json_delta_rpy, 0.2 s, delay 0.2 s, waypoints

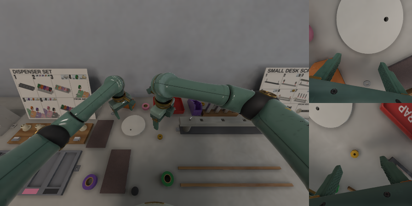R 438 -35 131, 0 -1 -100, 80 -60 0, 80. L 543 179 56, -1 0 -100, -71 70 1, 80. Base. Head 0 47. Camera 164 0 548, 68 0 -73, 0 -100 0

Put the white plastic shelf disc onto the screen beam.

{"right": {"position": {"x": -3.2, "y": 85.9, "z": -53.2}, "rotation": {"roll": 0.5, "pitch": 0.0, "yaw": -3.5}}, "left": {"position": {"x": -0.3, "y": -0.2, "z": 0.8}}, "base": {"forward": -0.1, "left": -0.3, "turn_left": 0.0}}
